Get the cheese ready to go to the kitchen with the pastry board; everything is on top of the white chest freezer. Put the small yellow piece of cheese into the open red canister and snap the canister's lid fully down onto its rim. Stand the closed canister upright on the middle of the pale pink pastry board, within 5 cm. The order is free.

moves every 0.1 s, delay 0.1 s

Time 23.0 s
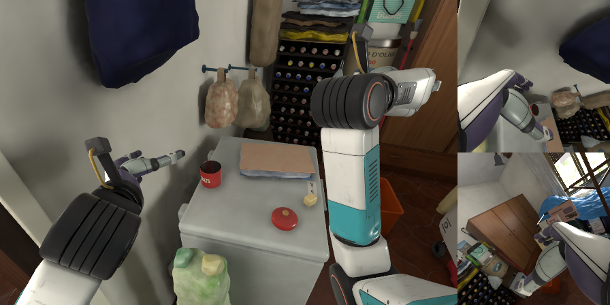C536 R574536356528519594596493472093t515490622i521603619m504605623r487605619l472601598e553605288 L460569336549516586584466458093t515510622i521397619m504395623r487394619l472399598e419606236

hold
R499500501500500499500
R496501503500499497500
R492503507501499494500
R488504511502498491500 L500499499
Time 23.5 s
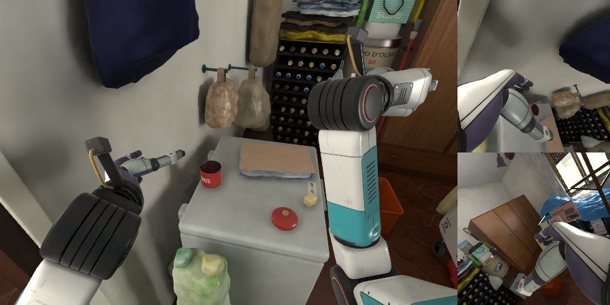C536 R572537358529517594596488473093t515490622i521603619m504605623r487605619l472601598e554605287 L460569336549517586584466458093t515510622i521397619m504395623r487394619l472399598e419606236

R484506516502497488500
R480509519502497485500
R478511521503496483500
R478512521504495483500
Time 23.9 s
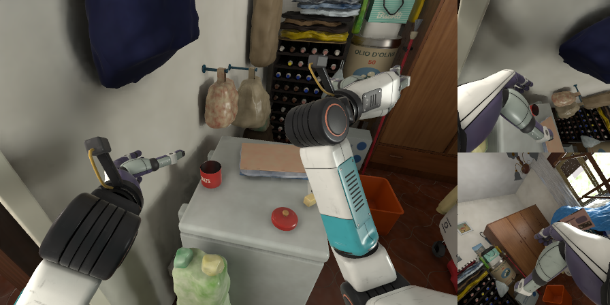C536 R564541366527508596592468477093t515490622i521603619m504605623r487605619l472601598e559607282 L460569336549517586584466458093t515510622i521397619m504395623r487394619l472399598e419606236

R479513520505494483500
R479513520505493483500
R479512519504492483500e522495496
R480512518504492484500e521493499
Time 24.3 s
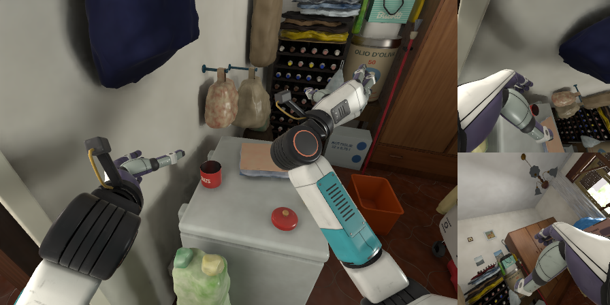C536 R554546375518496598583446483093t515490622i521603619m504605623r487605619l472602598e567606279 L460568336549517586584466458093t515510622i521397619m504395623r487394619l472399598e419606236

R480512518504491485500e519492500
R480510517504491485500
R480510517503490485500
R480510517502490484500
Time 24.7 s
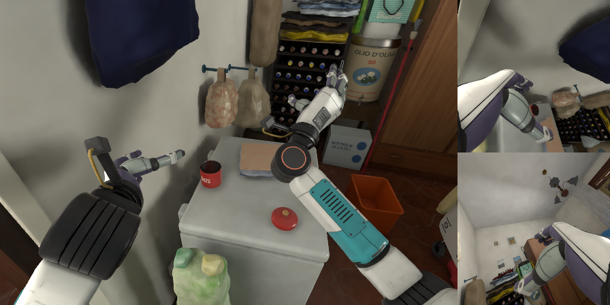C536 R544551384502488599570429490093t515490622i521603619m504605623r487605619l472602598e574602280 L460568336549516586584466458093t515510622i521397619m504395623r487394619l472399598e419606236

R480509516502490484500
R480507515502490485500
R480507515501489485500
R480507515500489485500
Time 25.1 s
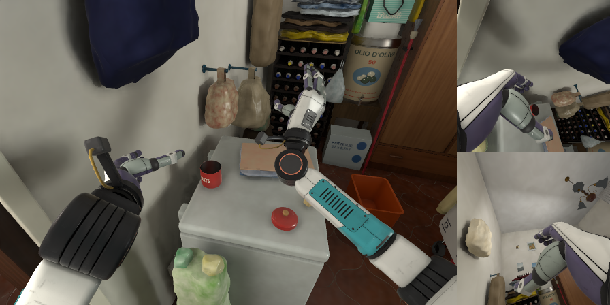C536 R535554391484487598552415497093t515490622i521603619m504605623r487605619l472602598e580597283 L460568336549516586584466458093t515510622i521397619m504395623r487394619l472399598e419606236

R481507515499490485500
R481506515499490485500
R481505515498490484500
R481505515498491484500
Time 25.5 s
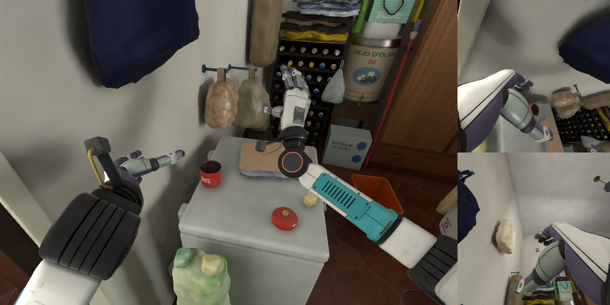C536 R525558398467495594530405505093t515490622i521603619m504605623r487605619l472602598e584590289 L460568336549517586584466458093t515510622i521397619m504395623r487394619l472399598e419606236

R482505514498492484500
R482505514497492483500
R483504514496493483500
R484504513496493483500
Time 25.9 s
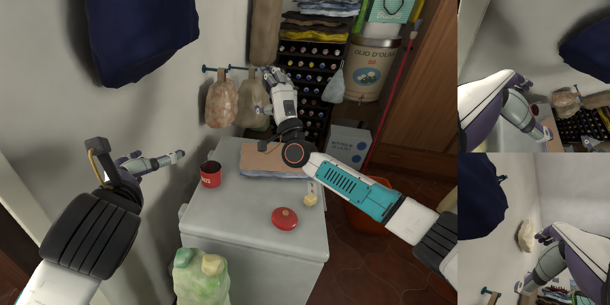C536 R517561405457508590504401511093t515490622i521603619m504605623r487605619l472602598e586583295 L460568336549516586584466458093t515510622i521397619m504395623r487394619l472399598e419606236

R484504513496494483500
R484503513496495483500
R484503512496495483500
R485503511496495483500
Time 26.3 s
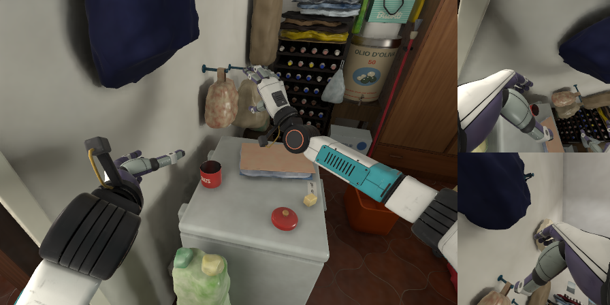C536 R509564411454528584474405517093t515490622i521603619m504605623r487605619l472602598e586576301 L460568336549516586584466458093t515510622i521397619m504395623r487394619l472399598e419606236

R485503510496496483500
R484503509496496483500
R484504509496496482500
R485503508495497482500
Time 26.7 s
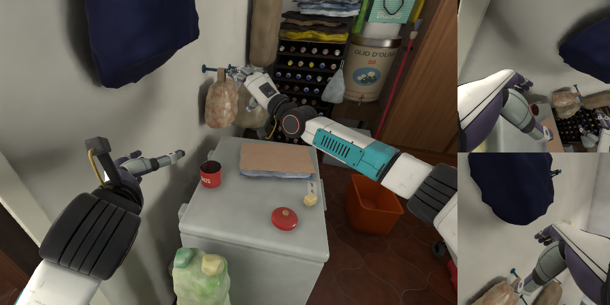C536 R503566415458543580452415520093t515490622i521603619m504605623r487605619l472602598e584567308 L460568336549516586584466458093t515510622i521397619m504395623r487394619l472399598e419606236

R485503506495497483500
R483503504496497483500
R484503504496497482500
R482504503496497482500
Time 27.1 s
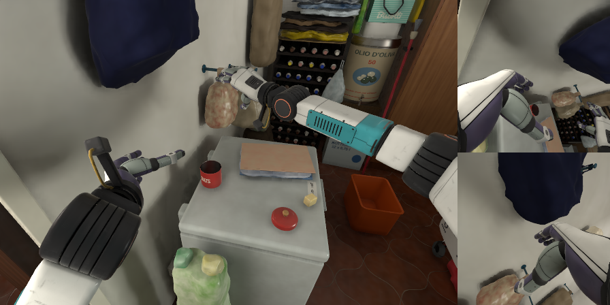C536 R496569417468558575430433523093t515490622i521603619m504605623r487605619l472602598e581556315 L460568336549516586584466458093t515510622i521397619m504395623r487394619l472399598e419606236

R484502503496497482500
R482504500495497482500
R482502500496498483500
R481503500496499483500
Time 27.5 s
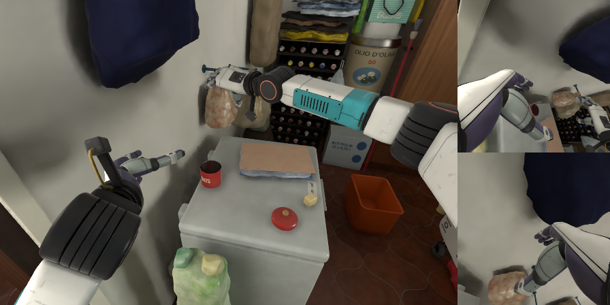C536 R489571418483570570414455524093t515490622i521603619m504605623r487605619l472602598e573547320 L460568336549516586584466458093t515510622i521397619m504395623r487394619l472399598e419606236

R481502500496500482500
R481502499496500482500
R483502499496501483500
R484501500496502485500
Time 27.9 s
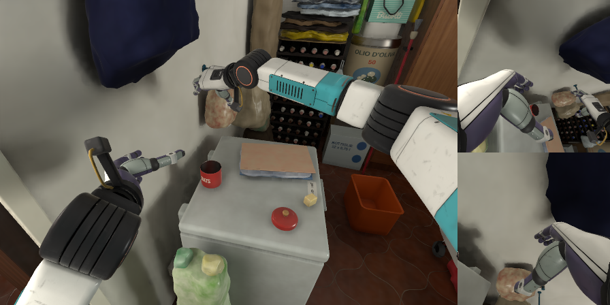C536 R482573418503576565405482526093t515490622i521603619m504605623r487605619l472602598e561542325 L460568336549516586584466458093t515510622i521397619m504395623r487394619l472399598e419606236

R487501500497503488500
R490501499499503491500
R494501499499502494500
R496500500499501496500
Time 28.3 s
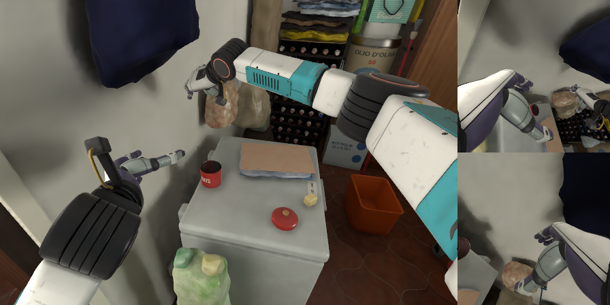C536 R478573418517577562405497530093t515490622i521603619m504605623r487605619l472602598e552540327 L460568336549516586584466458093t515510622i521397619m504395623r487394619l472399598e419606236

R497499500500501498500
R497499499500501498500
hold
hold
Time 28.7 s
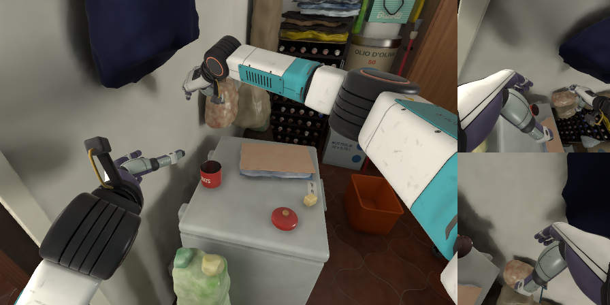C536 R477573418520577561405500531093t515490622i521603619m504605623r487605619l472602598e550539328 L460568336549516586584466458093t515510622i521397619m504395623r487394619l472399598e419606236

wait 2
R500500500
R500503500e499506500 L500502500
R500507499e498514500 L500507500e500507500
R500511499e498520500 L500512500e500512500
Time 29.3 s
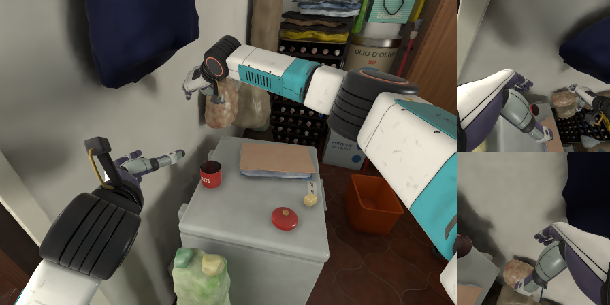C536 R477574418520577561405500531093t515490622i521603619m504605623r487605619l472602598e550541328 L460569336549516586584466458093t515510622i521397619m504395623r487394619l472399598e419606236

R500515500e498523500 L500515499e500516501
R500519500e498526500 L500518499e500520501
R500522499e498529500 L500522500e500522500
R500526499e498531500 L501525500e501523497
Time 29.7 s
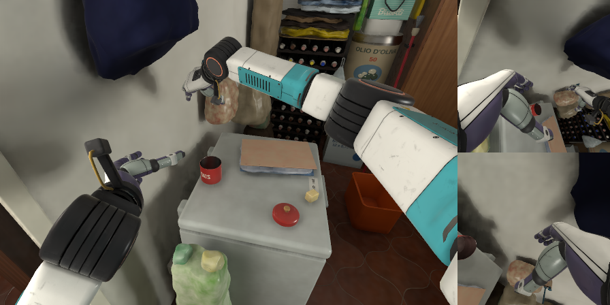C536 R477574418520577561405500531093t515490622i521603619m504605623r487605619l472602598e550544327 L460569335549517586584466458093t515510622i521397619m504395623r487394619l472399598e419606235

R500524500e498528500 L501525499e501522497
R500521500e498525500 L500521499e500521499
R500519500e499523501 L499519500e500520501
R500518499e499523501 L499518500e500520502
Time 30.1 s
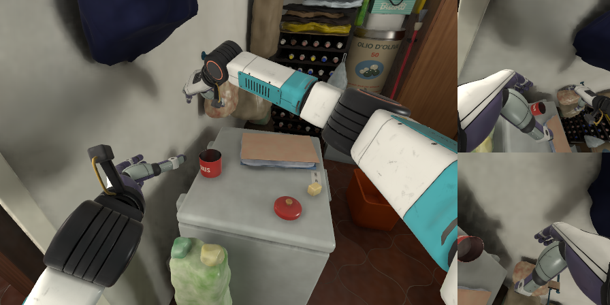C536 R477576417520577561405500531093t515490622i521603619m504605623r487605619l472602598e549548327 L460571335549516586584466458093t515510622i521397619m504395623r487394619l472399598e420608234

R500519499e499524501 L500519500e500521502
R500520500e499525501 L501520499e500521501
R500520500e499524501 L501520499e500521501
R500520499e500523501 L500520500e500521501
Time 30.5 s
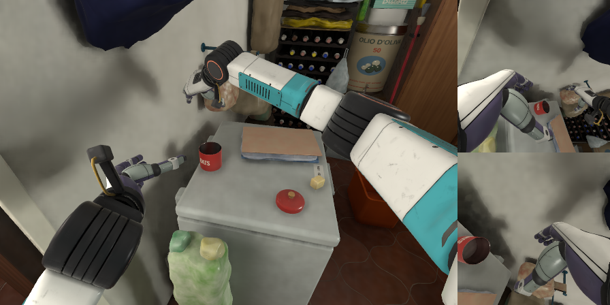C536 R477576417520577561405500531093t515490622i521603619m504605623r487605619l472602598e550550326 L461570334549517586584466458093t515510622i521397619m504395623r487394619l472399598e420608233

R501520499e500523501 L500520500e500521501
R501519500e499523501 L500519500e500521502
R500519500e499524502 L500519500e500521502
R500520500500500499500e499524502 L500519499e500521502
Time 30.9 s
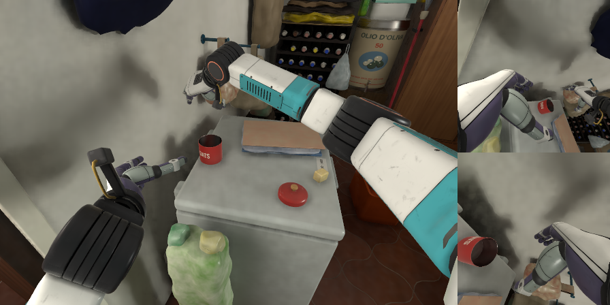C536 R478575416520577561405500531093t515490622i521603619m504605623r487605619l472602598e550551326 L461570333549517586584466458093t515510622i521397619m504395623r487394619l472399598e420608233

R500520500e499524502 L500520499e500522501
R500520499e500525502 L500521500e501522501
R500521499e500525501 L500521500e501522501
R500520500e500524502 L500520500e500521502
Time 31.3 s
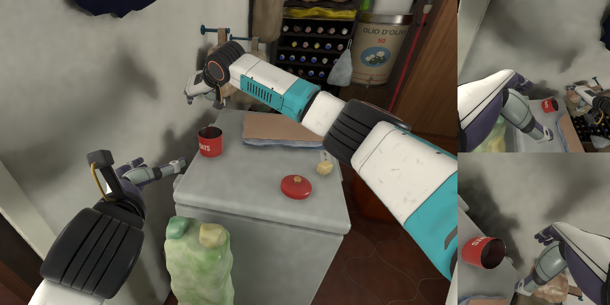C536 R479576414520577561405501531093t515490622i521603619m504605623r487605619l472602598e551553325 L462570332549517586584466458093t515510622i521397619m504395623r487394619l472399598e421609232

R500519500e500524502 L500519499e500521503
R500520500e500525502 L500519499e500522503
R500521499e501526502 L500521500e501523502
R500520499e501526502 L500521500e501523502
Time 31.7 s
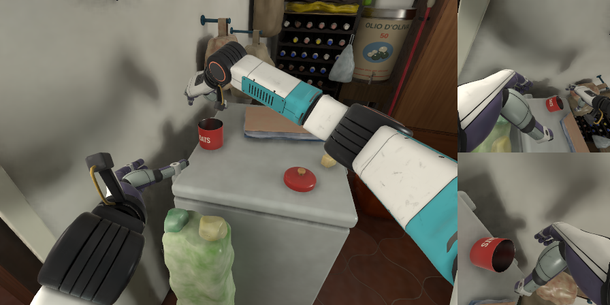C536 R479575413520577561405501531093t515490622i521603619m504605623r487605619l472602598e552555325 L462570330549516586584466458093t515510622i521397619m504395623r487394619l472399598e422609231

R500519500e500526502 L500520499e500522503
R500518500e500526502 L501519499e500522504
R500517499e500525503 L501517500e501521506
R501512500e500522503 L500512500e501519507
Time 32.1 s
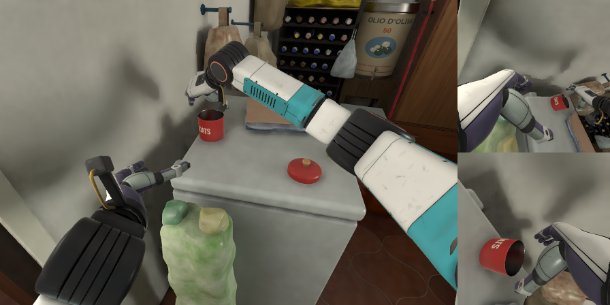C536 R480574410520577561405500531093t515490622i521603619m504605623r487605619l472602598e553556324 L463569328549517586584466458093t515510622i521397619m504395623r487394619l472399598e423610231

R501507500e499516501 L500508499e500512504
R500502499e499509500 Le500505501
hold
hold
